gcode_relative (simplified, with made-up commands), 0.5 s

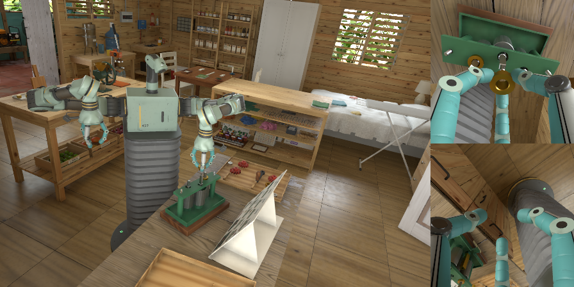R 409 -285 328, 0 0 -100, -96 29 0, 46, tips 0 -31 147, 27 16 147, -27 15 146. L 553 168 262, 0 0 -100, 97 -24 0, 27, tips 0 21 146, 18 -10 146, -19 -11 146. Base. Camera 1612 -158 910, -85 30 -43, 28 95 10

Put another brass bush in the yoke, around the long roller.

T1 G91 G1 X0.1 Y0.0 Z0.0 A0.0 B0.0 C0.0 S45.8
T2 G91 G1 X0.9 Y0.5 Z-19.3 A0.0 B0.0 C0.0 S12.5
